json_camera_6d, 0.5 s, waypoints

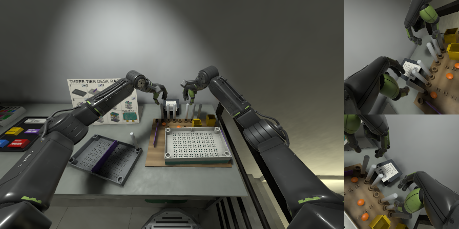R 97 -82 678, 0 73 68, -38 -63 68, 36, tips 15 22 124, 24 72 125, 6 72 125, -10 40 66, -21 39 60. L -66 -83 680, 8 65 76, -57 66 -50, 36, tips 15 -21 124, 24 -72 125, 7 -72 125, -10 -40 66, -21 -39 59. Base. Head 0 43. Camera 594, 0 -73 -68
{"right": {"position": [0.097, -0.082, 0.678], "rotation": [-0.926, 0.261, -0.275, -0.379, -0.633, 0.676], "gripper": 0.036, "thumb": [0.015, 0.022, 0.124], "index": [0.024, 0.072, 0.125], "middle": [0.006, 0.072, 0.125], "ring": [-0.010, 0.040, 0.066], "little": [-0.021, 0.039, 0.060]}, "left": {"position": [-0.066, -0.083, 0.680], "rotation": [0.819, 0.392, -0.418, -0.568, 0.655, -0.498], "gripper": 0.036, "thumb": [0.015, -0.021, 0.124], "index": [0.024, -0.072, 0.125], "middle": [0.007, -0.072, 0.125], "ring": [-0.010, -0.040, 0.066], "little": [-0.021, -0.039, 0.059]}, "base": [0.000, 0.000, 0.000], "head": [0.000, 0.749]}

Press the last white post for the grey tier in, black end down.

{"right": {"position": [0.095, -0.042, 0.716], "rotation": [-0.926, 0.260, -0.275, -0.379, -0.632, 0.676], "gripper": 0.036, "thumb": [0.015, 0.021, 0.124], "index": [0.024, 0.072, 0.125], "middle": [0.006, 0.072, 0.125], "ring": [-0.010, 0.040, 0.066], "little": [-0.021, 0.040, 0.059]}, "left": {"position": [-0.065, -0.042, 0.716], "rotation": [0.819, 0.392, -0.418, -0.568, 0.655, -0.498], "gripper": 0.036, "thumb": [0.015, -0.021, 0.124], "index": [0.024, -0.073, 0.125], "middle": [0.007, -0.072, 0.125], "ring": [-0.010, -0.040, 0.066], "little": [-0.021, -0.039, 0.059]}, "base": [0.000, 0.000, 0.000], "head": [0.002, 0.749]}
